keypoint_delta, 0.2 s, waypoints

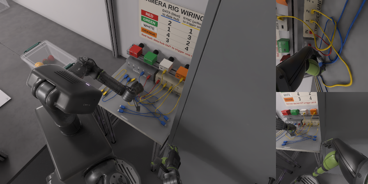R 101 950 313, -44 78 44, 71 0 70, 96, tips 15 -12 123, 21 106 124, 4 106 125, -13 107 122, -28 104 102. L -36 1072 777, -34 80 49, -82 0 -57, 0, tips 16 -37 121, 16 -61 123, 6 -43 71, -10 -41 62, -21 -39 56. Base. Camera 1085, -1 81 58, 100 1 0

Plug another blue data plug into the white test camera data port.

R500500500 L497488501490499493509499506t499508503i499490503m500500498r500499498l500500499 B500500500
